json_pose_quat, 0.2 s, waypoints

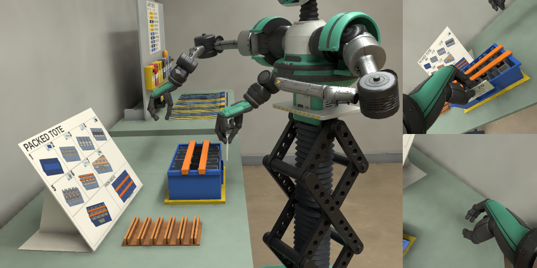R 480 -264 178, 0 0 -100, 82 -58 0, 24, tips 15 27 124, 23 66 125, 6 66 125, -10 40 66, -21 39 60. L 392 72 151, 16 -2 -99, -86 48 -15, 0, tips 15 -40 123, 24 -52 125, 6 -52 125, -10 -43 55, -22 -42 51. Base. Camera 1036 1193 507, -43 -87 -25, -89 45 -4
{"right": {"position": [0.480, -0.264, 0.178], "rotation": [0.001, -0.888, -0.459, 0.000], "gripper": 0.024, "thumb": [0.015, 0.027, 0.124], "index": [0.023, 0.066, 0.125], "middle": [0.006, 0.066, 0.125], "ring": [-0.010, 0.040, 0.066], "little": [-0.021, 0.039, 0.060]}, "left": {"position": [0.392, 0.072, 0.151], "rotation": [0.066, -0.507, 0.858, -0.048], "gripper": 0.000, "thumb": [0.015, -0.040, 0.123], "index": [0.024, -0.052, 0.125], "middle": [0.006, -0.052, 0.125], "ring": [-0.010, -0.043, 0.055], "little": [-0.022, -0.042, 0.051]}, "base": [0.000, 0.000, 0.000]}

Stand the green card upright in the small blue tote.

{"right": {"middle": [0.006, 0.065, 0.125]}, "left": {"position": [0.393, 0.072, 0.147], "rotation": [0.066, -0.507, 0.858, -0.049], "thumb": [0.022, -0.077, 0.101], "index": [0.018, -0.029, 0.113], "middle": [0.004, -0.034, 0.114], "ring": [-0.010, -0.044, 0.055]}}
